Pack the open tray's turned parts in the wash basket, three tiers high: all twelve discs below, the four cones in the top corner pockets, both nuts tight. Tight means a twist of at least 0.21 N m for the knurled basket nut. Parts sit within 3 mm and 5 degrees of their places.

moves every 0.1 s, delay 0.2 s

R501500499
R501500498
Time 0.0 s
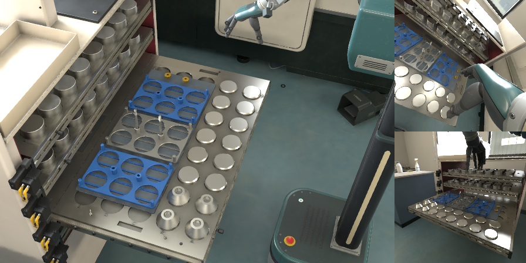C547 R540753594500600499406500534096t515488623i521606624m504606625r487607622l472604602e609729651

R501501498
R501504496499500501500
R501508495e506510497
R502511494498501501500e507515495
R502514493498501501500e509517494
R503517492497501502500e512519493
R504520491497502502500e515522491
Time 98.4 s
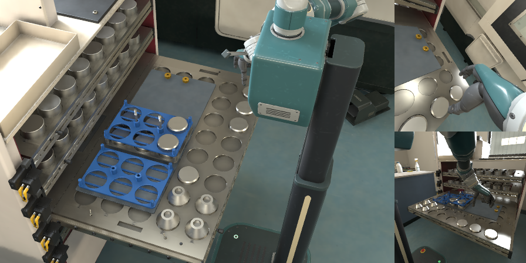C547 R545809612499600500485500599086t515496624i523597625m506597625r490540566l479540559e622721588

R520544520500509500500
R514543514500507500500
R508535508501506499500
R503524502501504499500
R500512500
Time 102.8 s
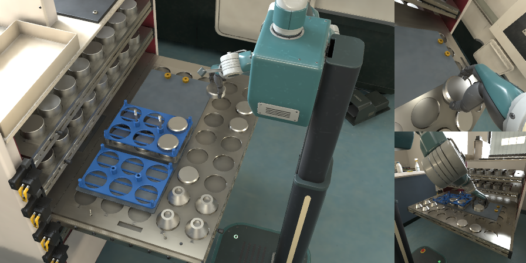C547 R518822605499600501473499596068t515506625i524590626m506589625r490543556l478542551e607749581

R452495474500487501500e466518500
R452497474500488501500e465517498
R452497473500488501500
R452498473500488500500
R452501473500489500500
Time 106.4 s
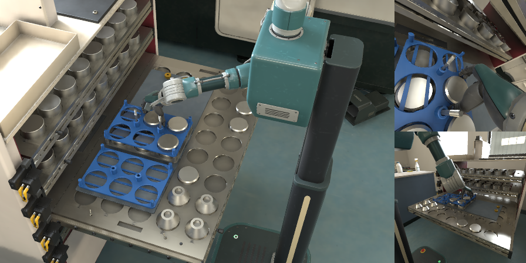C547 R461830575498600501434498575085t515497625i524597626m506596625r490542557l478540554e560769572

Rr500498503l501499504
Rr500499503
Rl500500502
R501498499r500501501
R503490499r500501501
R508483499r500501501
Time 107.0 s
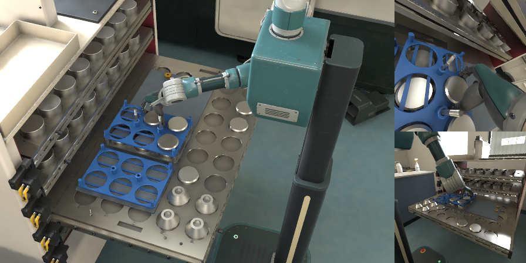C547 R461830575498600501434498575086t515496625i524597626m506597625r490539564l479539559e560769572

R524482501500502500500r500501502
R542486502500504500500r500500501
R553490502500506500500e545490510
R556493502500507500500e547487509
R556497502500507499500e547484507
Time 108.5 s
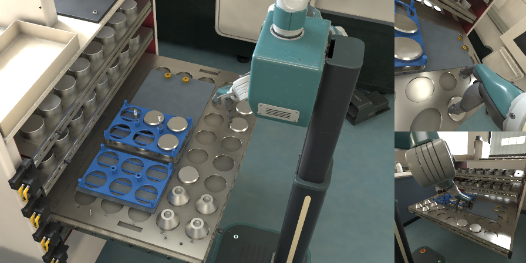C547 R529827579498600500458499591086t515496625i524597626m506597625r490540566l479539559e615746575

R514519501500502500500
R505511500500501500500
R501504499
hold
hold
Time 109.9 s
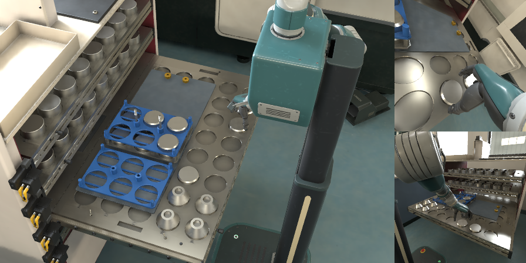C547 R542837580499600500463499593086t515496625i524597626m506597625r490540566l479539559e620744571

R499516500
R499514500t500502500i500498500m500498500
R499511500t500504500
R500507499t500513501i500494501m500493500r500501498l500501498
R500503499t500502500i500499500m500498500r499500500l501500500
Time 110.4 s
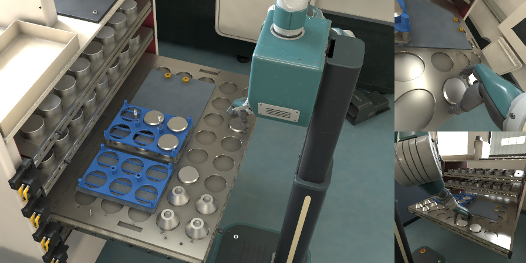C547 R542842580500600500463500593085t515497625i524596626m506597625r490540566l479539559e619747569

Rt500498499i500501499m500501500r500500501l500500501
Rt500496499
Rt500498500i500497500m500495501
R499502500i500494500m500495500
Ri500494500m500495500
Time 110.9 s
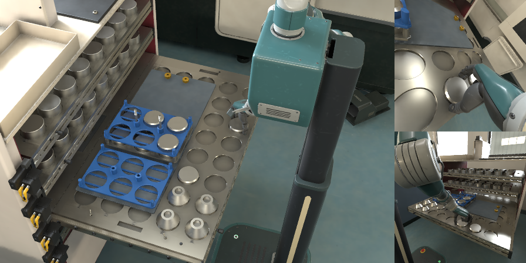C547 R542844580499600500463500593079t515500624i524594625m506593625r490540566l478539560e618748568

Ri500495500m500495500
Rt501500500i500494500m500495500
hold
Ri500499500m500495500
Rt501507501i500497500m500498500r500500499l501500499
Rt501521501i499490500m500492500r500500497l501500498
Rt502535498i499483498m500486498l501500497
Rt503539496i498480498m500484497r500500497
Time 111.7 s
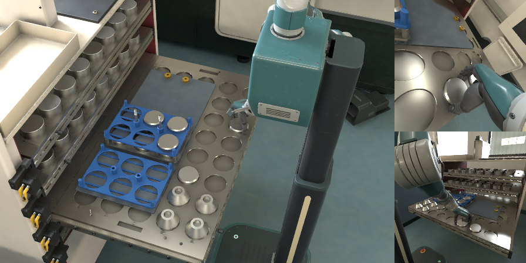C547 R541844580499600501463499593073t514498624i524586625m506587625r490540566l478539560e618748568

Rt503538496i498479498m500484497r500500497l501500497
Rm500483497r500500497
Rr500500497l500500498
R500497499i498479497r500500497l500500498e500498504
R500487498e503493507
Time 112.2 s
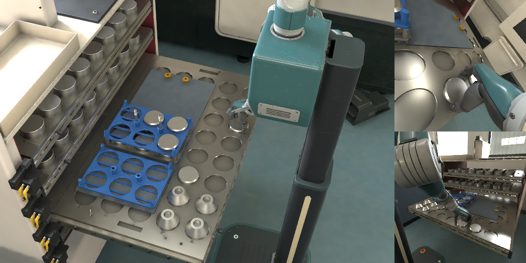C547 R541844580499600500463500593068t514502625i524585625m506585625r491540561l480539556e618748568

R497474495500498500500r500501497l500501498e505488510
R492463489500495500500e506484513
R485458483501492500500e502486514
R477457478500489500500r499501499l500501499
R470461476500487500500
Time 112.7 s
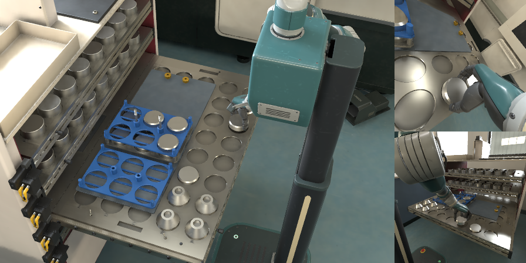C547 R540835578499600500460500592068t515502625i524585625m506585625r491541558l479540553e620744572

R464465475500486500500
R461469476500486500500r500501499l500501499
R458471478500485500500e473516512
R455474480500484500500e468518513
R452477482500483500500e464520511
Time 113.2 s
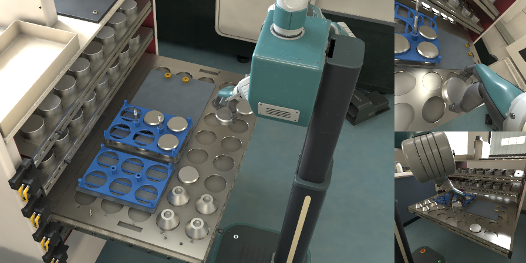C547 R525816567499600501441499581068t515502625i524585625m506585625r490542557l478541552e615745577

R451480483499483500500e461520509
R450482484499483500500e458518509
R449485486500483501500e455516508
R448488488500484501500e454513507
R447491490500484501500
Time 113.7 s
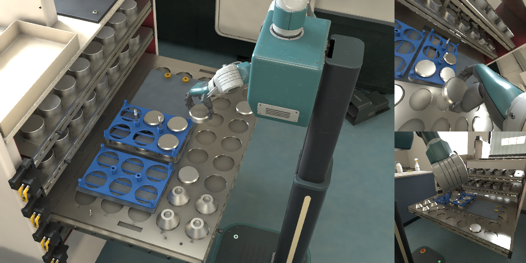C547 R500805558499600500420499560068t515502625i524585625m506585625r490542556l478542551e595756581

R446493492500484501500
R447498494499484501500
R447503496499485500500
R451513497500486501500
R457525498500487501500
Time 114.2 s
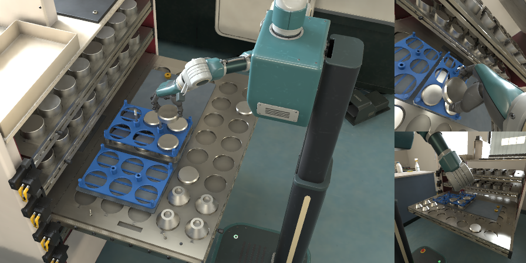C547 R472801553499600500406499534068t515502625i524585625m506585625r490542556l478542551e570762583

R469536500500488501500
R483540500500490501500
R495538500500492501500
R500529499499495501500
R501518500
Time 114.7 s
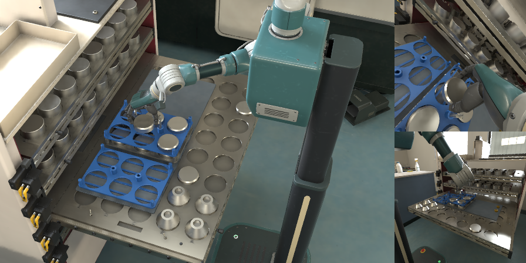C547 R453815553499600500401499511068t515502625i524585625m506585625r490542556l478542551e555763582

R501507499500499500500
R501501499
hold
hold
hold
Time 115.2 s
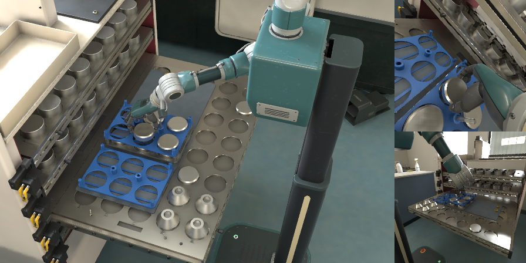C547 R452823553498600500400498506068t515502625i524585625m506585625r490542556l478542551e555764581

R501499499
hold
R502499498
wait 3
R499504499e498499502
R498509498
R498511498
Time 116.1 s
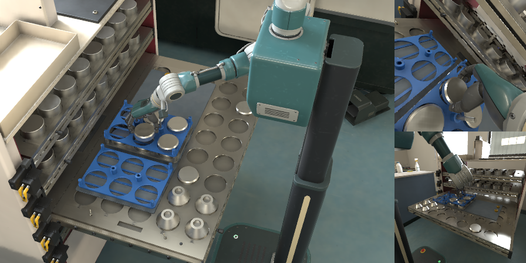C547 R453824553498600500400498506068t515502625i524585625m506585625r490542556l478542551e556764581

R499509498
R500507499
R501506499t501529498i499484499m500488498r500501500
Rt500510501i500495500m500496500
R501501499t500499500i500501500m500501500r500499500
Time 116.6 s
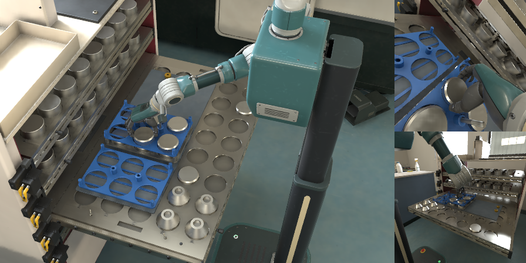C547 R452829553498600500400498506068t515502625i524585625m506585625r490542556l478542551e554765579

Rt500499500i500501500m500501500r500499500
Rt500499500i500502500m500502500
Rt500498500i500502500m500502500
Rt500495500i499507500m500507500r500500501l500499501
Rt501494500i499509500m500509500r500498503
Rt501497500r500499506l501498505
Rt500501500m500504500r500499504l501499503
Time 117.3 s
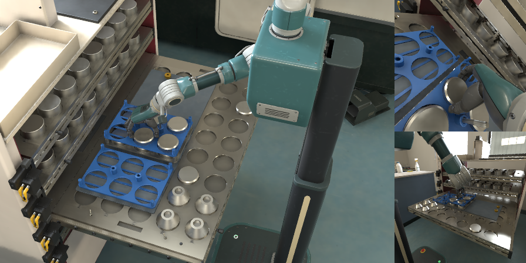C547 R452830553498600500400498506078t514497625i524590625m506589625r490542556l478542551e554765579

Rt500504500r500500503l501499505
Rr500500502l500499504
hold
Rr500500502
R500498499r500500502l500500501
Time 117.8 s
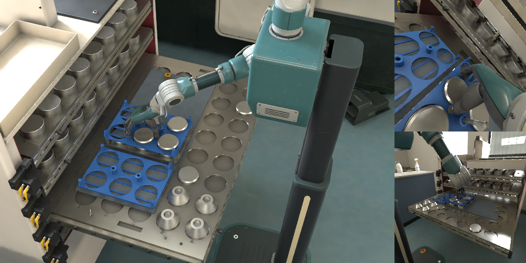C547 R452830553498600500400498506085t515497625i523597625m506597625r490540562l479539557e554765579

R502490498500499500500r500500502
R506482495500497500500r500500502
R517481485500492500500
R529485476500487500500
R535490471500483500500
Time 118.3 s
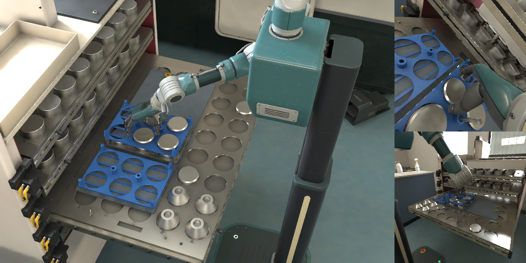C547 R453825551498600500400498503085t515497625i523597625m506597625r490540565l478539559e555764580

R535495471500481500500
R533499472500480500500
R531501473500480500500
R531504474500480499500
R531507474499480499500
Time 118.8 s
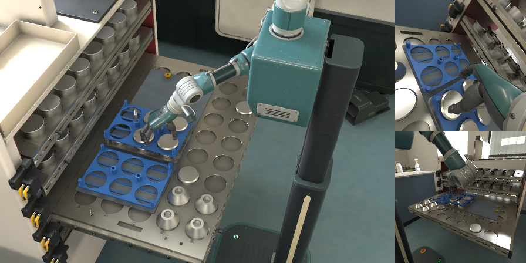C547 R470822537498600500404498472085t515497625i523597625m506597625r490540566l478539559e564760587

R531510475499480500500e500490511
R531513475500481500500e499492509
R529519476500482500500
R526524478499483500500
R518524485499488500500
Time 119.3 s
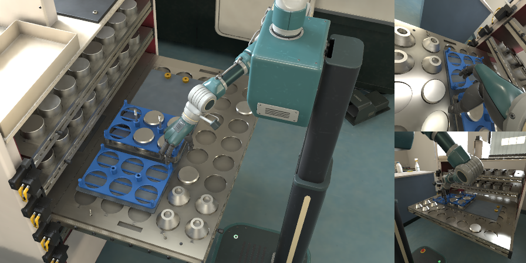C547 R486827524498600499420498440085t515497625i523597625m506597625r490540566l478539559e565755592

R509519491500492500500
R504511496
R501504498
hold
hold
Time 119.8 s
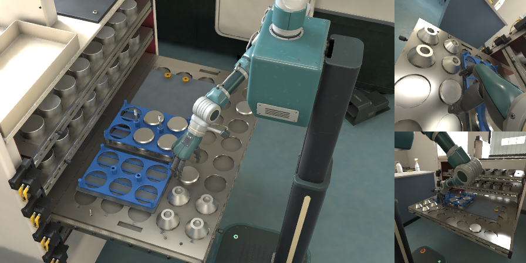C547 R492836519498600498431498428085t515497625i523597625m506597625r490540566l478539559e563756591

hold
R501506499500500499500
R501513499500499499500
R501516499
R501514499t500502500i500498500m500498500
R501511499t500505501i500497501m500497500
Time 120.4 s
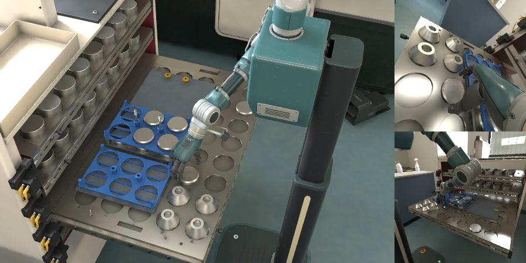C547 R493840519499600498431498427085t515497625i523597625m506597625r490540566l478539559e562757591

R501507499t500501500i500499500m500498500
R500503499t500505500i500497500m500497500
Rt500511500i500494500m500495500r500500497l501501498
Rt500513501i500494501m500494500
Rt501515500i500493500m500492500r500500497l501501497
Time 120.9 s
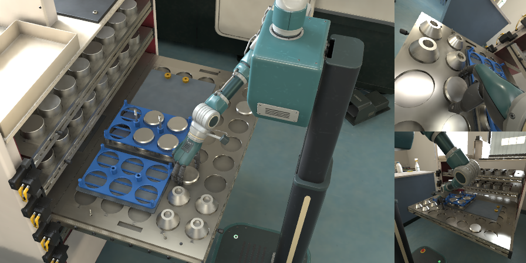C547 R493844519499600498431498427078t515500625i523593626m506594625r490540566l478539559e561758589

Rt501527498i499487500m500488499r500500497
R501502499t502536495i499482499m500484498l500500498
Rr500500497l500500498
Rt502537494i499480499m500483497r500500497l500500498
Rl500501498
R501500499r499501497l500501498
R501491500l500501498
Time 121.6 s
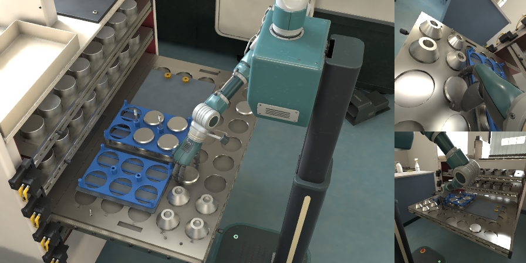C547 R493843519500600499431499427068t515506625i524589626m506588625r491540560l479540554e561758589

R501480501499501501500
R500465506499503501500
R501454514500505500500t503536494r500502499l500501499
R499450523500507500500
R498452530500508500500
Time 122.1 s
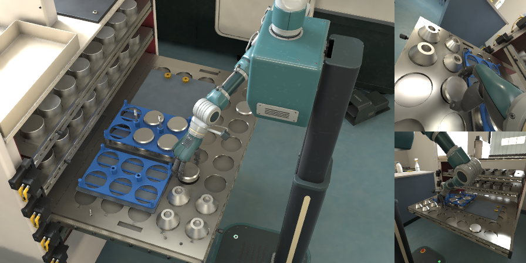C547 R493836520499600498430498429068t515506625i524589626m507588625r490541557l478541552e563756592

R496456536500509500500
R492459540501509500500
R488464542501510500500
R485467543500511500500
R480472544500511500500
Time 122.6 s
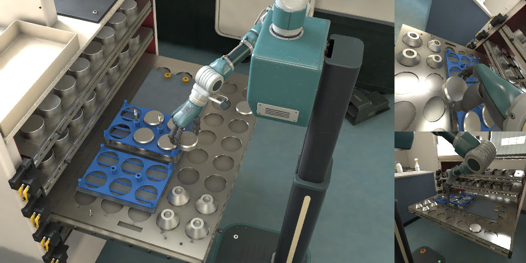C547 R491813537499600498420498439068t515506625i524589626m507588625r490543556l478542551e570740605

R475476544500511500500
R469483543501511500500
R465489542501511500500
R460497538500511500500
R456502535500511501500
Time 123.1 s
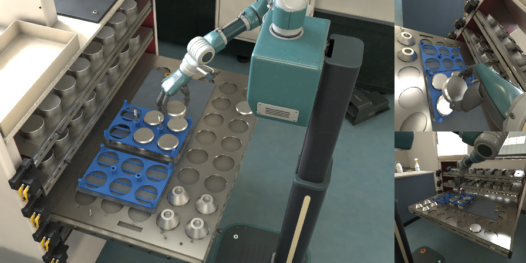C547 R480800561499600499410498456068t515506625i524589626m507588625r490543556l478542551e570728612

R454510529501511501500
R454517524501511501500
R454524518501510501500
R456529514501509501500
R463534508501508501500
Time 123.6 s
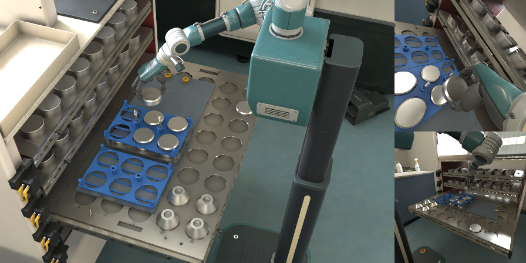C547 R457803578498600499403498475068t515506625i524589626m507588625r490543556l478542551e558735608

R471536504501506501500
R483531501501504500500
R492523499501503501500
R499512499501502501500
R501504498
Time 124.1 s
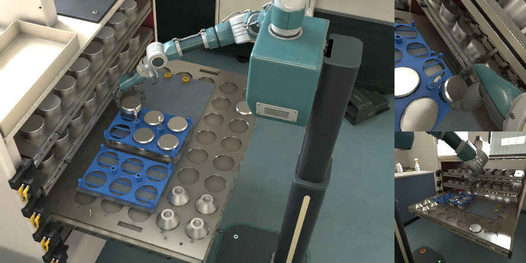C547 R439820583498600499401498487068t515506625i524589626m507588625r490543556l478542551e542746597

hold
hold
hold
R500503499
R499508500
R499511500
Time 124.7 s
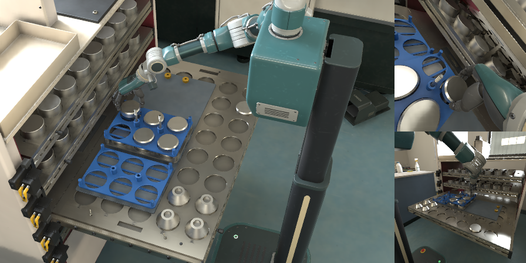C547 R438824583498600500401498489068t515506625i524589626m507588625r490543556l478542551e541748595

R500510499
R501508499
R501506499t503528497i498485500m500487499
Rt501509500i499495500m500496500
R501500498t500499500i500501500m500501500
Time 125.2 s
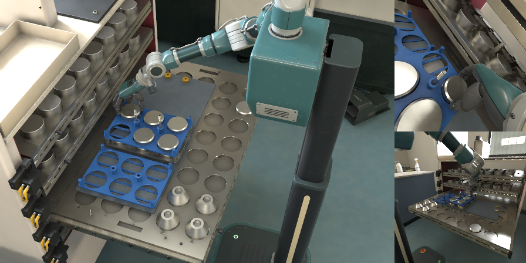C547 R438829584498600500401498489068t515506625i524589626m507588625r490543556l478542551e539750593

Rt500499500i500501500m500501500
Rt500499500i500502500m500502500
Rt500499500i500502500m500502500
Rt500495500i500506500m500507500r500499501l500499501
Rt500494500m500506500r500497503l500500503
Ri500503500m500504500r500498506l500499504
Rr500499504l501498505
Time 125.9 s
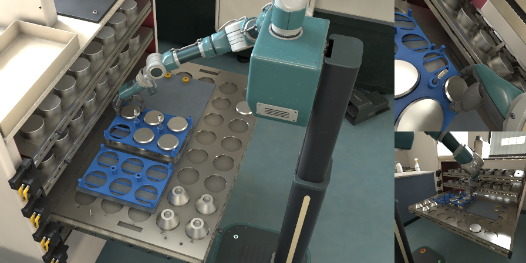C547 R438830583498600500401498489077t515502625i524594626m507593625r490542556l478542551e539750593

Rr500500503
Rr500500502
Rr500500502l500500502
Rr500500502
R501498499r500500502l500500502
R503491500500501500500r500500502e502494506
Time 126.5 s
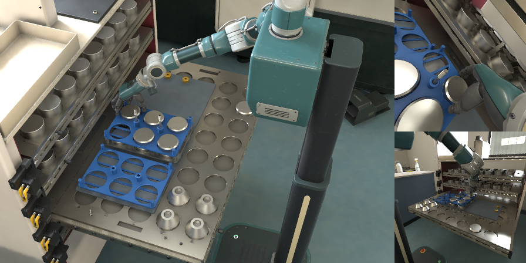C547 R438830583498600500401498489085t515497625i524597626m507597625r490540563l478540558e539750593

R508484500500502500500r500500502
R524483503500506500500l501499501
R541488505500511500500
R551491508500515500500
R554493508500517500500
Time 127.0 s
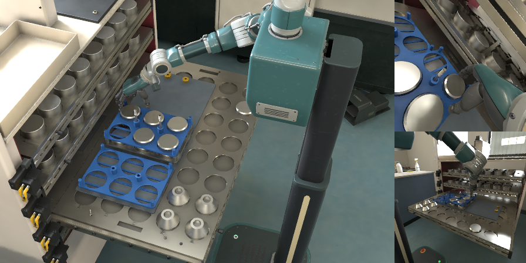C547 R444825585498600500400498495085t515497625i524597626m507597625r490540566l479539560e544748596

R553495508500519499500
R551497508500519499500
R549498508500519500500
R548499507500519500500
R546500506500520499500
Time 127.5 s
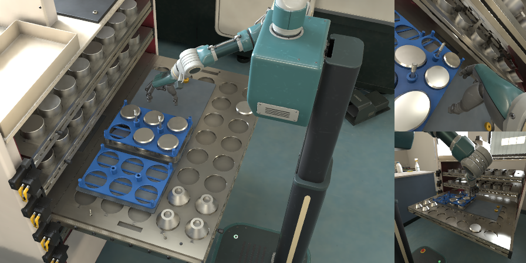C547 R471822589498600500404498526085t515497625i524597626m507597625r490540566l479539560e571747600

R545501507500520499500
R544501507500519499500
R545502507500519499500
R545503506500520500500
R545504506500520500500
